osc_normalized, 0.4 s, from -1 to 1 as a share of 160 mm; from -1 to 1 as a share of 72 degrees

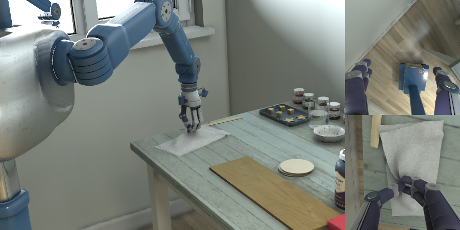R 624 -307 39, 1 3 -100, -52 -86 -3, 0, tips 0 -3 141, 12 7 144, -12 5 144. L 660 225 228, 0 0 -100, 0 -100 0, 126, tips 0 75 145, 12 -74 147, -12 -74 147. Camera -1117 -874 759, 88 32 -34, 31 -95 -8

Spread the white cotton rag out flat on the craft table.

[-0.011, -0.015, 0.092, -0.019, 0.009, -0.005, 1.00, 0.000, 0.000, 0.000, 0.000, 0.000, 0.000, 0.000, -0.008, 0.001, 0.000, 0.000, 0.000, 0.000, 0.000, 0.000, -1.00, 0.000, 0.000, 0.000, 0.000, 0.000, 0.000, 0.000, 0.000, 0.000]
